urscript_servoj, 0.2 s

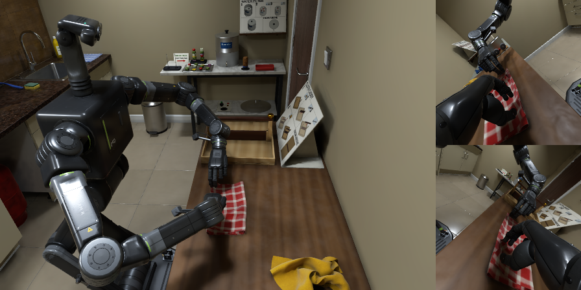R joints 49 46 -64 96 106 -56 -64, 406 -99 50, -1 25 -97, -4 97 25, 25, tips 15 27 124, 23 67 125, 6 67 125, -10 40 66, -21 39 60. L joints 61 49 -83 101 112 -42 -61, 396 84 48, 0 -25 -97, -1 97 -25, 25, tips 15 -27 124, 23 -67 126, 6 -67 125, -10 -40 66, -21 -39 60. Torso joints 333. Base. Camera 545 -855 833, -11 84 -54, 99 11 -4
servoj([0.8502, 0.8030, -1.1117, 1.6791, 1.8575, -0.9823, -1.1104]) # right
rq_move(190) # right
set_thumb([0.015, 0.027, 0.124]) # right
set_index([0.023, 0.067, 0.125]) # right
set_middle([0.006, 0.067, 0.125]) # right
set_ring([-0.010, 0.040, 0.066]) # right
set_little([-0.021, 0.039, 0.060]) # right
servoj([1.0651, 0.8560, -1.4507, 1.7565, 1.9558, -0.7342, -1.0633]) # left
rq_move(188) # left
set_thumb([0.015, -0.027, 0.124]) # left
set_index([0.023, -0.067, 0.126]) # left
set_middle([0.006, -0.067, 0.125]) # left
set_ring([-0.010, -0.040, 0.066]) # left
set_little([-0.021, -0.039, 0.060]) # left
set_torso([0.333])
set_base([0.000, 0.000, 0.0000])

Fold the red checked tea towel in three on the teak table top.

servoj([0.8321, 0.7992, -1.1062, 1.6667, 1.8668, -0.9743, -1.1377]) # right
set_ring([-0.010, 0.040, 0.067]) # right
servoj([1.0359, 0.8553, -1.4361, 1.7420, 1.9790, -0.7271, -1.1074]) # left
set_thumb([0.015, -0.026, 0.124]) # left
set_little([-0.020, -0.039, 0.059]) # left
